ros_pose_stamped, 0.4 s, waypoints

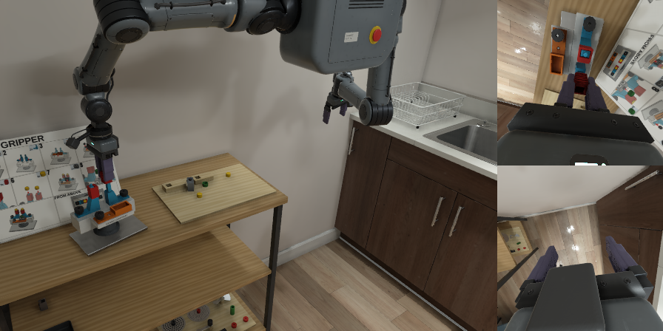R 350 -446 164, 24 -21 -95, -3 -98 21, 94. L 264 618 199, -1 1 -100, 98 19 -1, 24. Base. Camera -788 855 775, 72 -52 -47, -57 -82 4
right_pose: {position: {x: 0.3499, y: -0.4458, z: 0.1643}, orientation: {x: 0.987, y: 0.000, z: 0.120, w: 0.104}}
right_gripper: {position: 0.0940}
left_pose: {position: {x: 0.2642, y: 0.6178, z: 0.1987}, orientation: {x: -0.634, y: -0.773, z: -0.001, w: 0.006}}
left_gripper: {position: 0.0238}
base: {forward: 0.0000, left: 0.0000, turn_left: 0.000}

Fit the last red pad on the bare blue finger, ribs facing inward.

right_pose: {position: {x: 0.3498, y: -0.4457, z: 0.1644}, orientation: {x: 0.987, y: 0.000, z: 0.120, w: 0.104}}
left_pose: {position: {x: 0.2634, y: 0.6174, z: 0.1925}, orientation: {x: -0.634, y: -0.773, z: -0.001, w: 0.006}}
left_gripper: {position: 0.0215}
base: {forward: -0.0001, left: 0.0001, turn_left: 0.000}
